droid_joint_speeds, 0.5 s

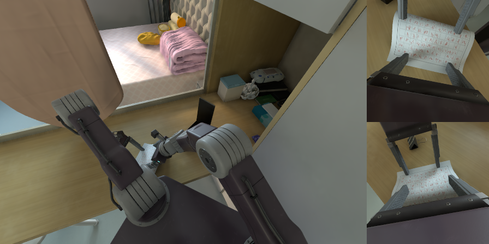R joints -59 53 94 81 23 67, 245 324 70, -10 59 -80, 99 15 -1, 110. L joints 70 58 98 20 58 13, 218 403 18, 10 -59 -80, -99 -16 0, 103. Torso joints 618. Camera 8 35 763, 56 27 -78, 43 -90 0

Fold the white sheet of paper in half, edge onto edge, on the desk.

[-0.15, 0.05, -0.26, -1.72, 0.15, 1.78, 0.00, 0.00, 0.00, 0.00, 0.00, 0.00, 0.00, 0.06, 0.000]
